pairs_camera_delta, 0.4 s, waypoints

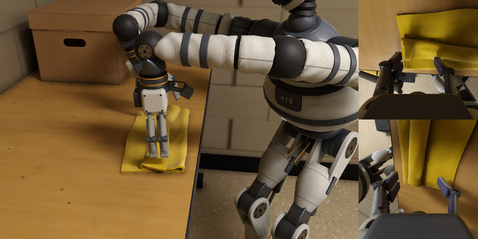R -54 -58 1041, 39 82 41, -92 33 21, 90. L -45 53 842, 7 89 46, 4 -46 89, 75. Camera 494, 0 -89 -46

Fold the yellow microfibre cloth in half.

R: position x=-2 y=+5 z=-6 rotation rx=+0.5 ry=-6.1 rz=+11.7 | L: position x=+2 y=-9 z=+9 rotation rx=+0.3 ry=-1.1 rz=+2.0
